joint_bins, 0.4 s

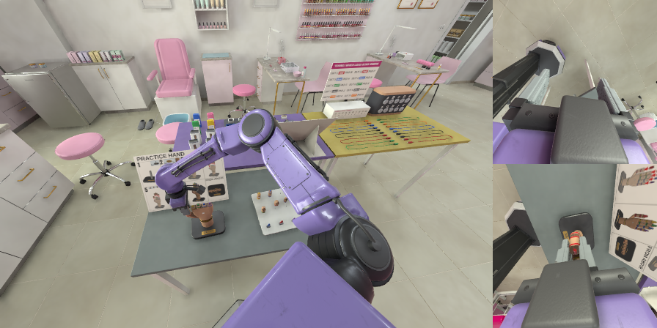R joints 108 18 46 84 -47 -66 9, 541 -106 179, 0 0 -100, 87 -49 0, 20. L joints 123 113 79 132 34 148 -122, 299 439 370, 0 0 -100, 99 12 0, 94. Torso joints 841. Head -42 45. Camera 111 -54 800, 53 -47 -71, -67 -74 0

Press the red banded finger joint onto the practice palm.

125 126 126 126 126 132 127 1 128 128 128 128 128 128 128 255 128 128 128
